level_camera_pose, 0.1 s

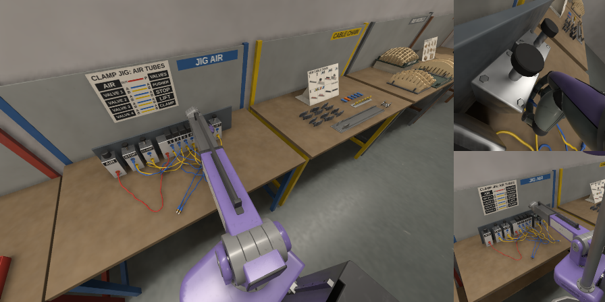R -138 747 828, -18 98 -8, 87 20 45, 0, tips 16 37 104, 20 59 105, 7 33 70, -8 29 64, -17 31 57. Base. Camera 838, 0 73 68, 100 0 0
R465687457482598492587520545000t500500500i500500500m500500500r500500500l500500500 B500500500

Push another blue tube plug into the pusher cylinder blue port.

R465687458480598493588521542000t504515488i502484490m500500501r500500499l501500500
